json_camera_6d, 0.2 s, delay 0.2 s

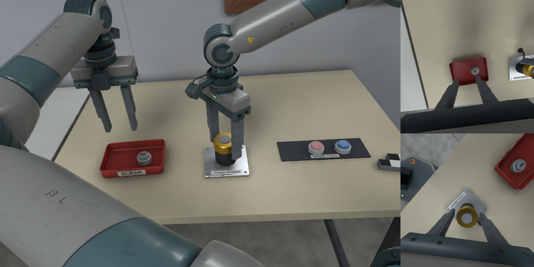R 63 29 777, 8 78 62, -57 -47 67, 76. L -192 -21 754, 8 78 62, 100 -7 -5, 52. Camera 563, -8 -78 -62
{"right": {"position": [0.063, 0.029, 0.777], "rotation": [-0.816, 0.407, -0.410, -0.572, -0.471, 0.672], "gripper": 0.076}, "left": {"position": [-0.192, -0.021, 0.754], "rotation": [-0.006, -0.621, 0.783, 0.997, -0.066, -0.045], "gripper": 0.052}}

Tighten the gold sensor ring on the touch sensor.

{"right": {"position": [0.056, -0.030, 0.731], "rotation": [-0.816, 0.407, -0.410, -0.572, -0.471, 0.672], "gripper": 0.076}, "left": {"position": [-0.192, -0.021, 0.754], "rotation": [-0.006, -0.622, 0.783, 0.997, -0.067, -0.046], "gripper": 0.052}}
